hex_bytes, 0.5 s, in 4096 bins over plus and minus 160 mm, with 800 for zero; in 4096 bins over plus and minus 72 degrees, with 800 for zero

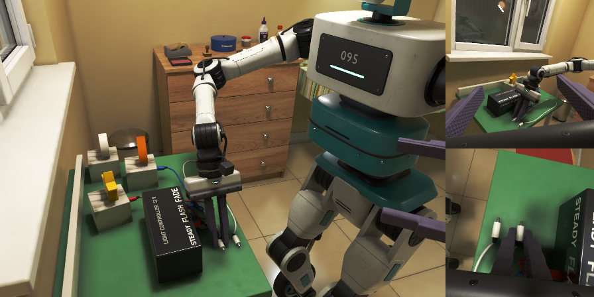R 3 611 609, 13 93 -35, -94 0 -35, 15. L 267 286 414, -87 7 49, 44 -34 83, 128. Base. Camera 1366, 1 50 87, 100 -2 0

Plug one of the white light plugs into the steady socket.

86480F7AA7CB80088BFFF800800800800800800000800800800
